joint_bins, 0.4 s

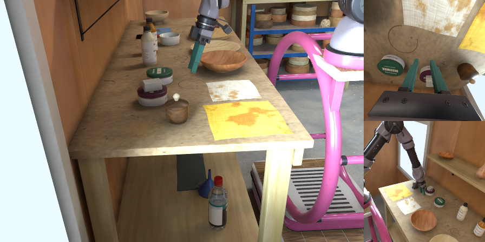R joints 97 31 -7 126 59 15 -86, 137 -609 92, 7 -31 -95, 99 17 2, 31. Camera 1249 -671 475, -88 1 -47, 3 100 -3

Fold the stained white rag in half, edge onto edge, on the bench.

106 132 82 144 80 153 161 97
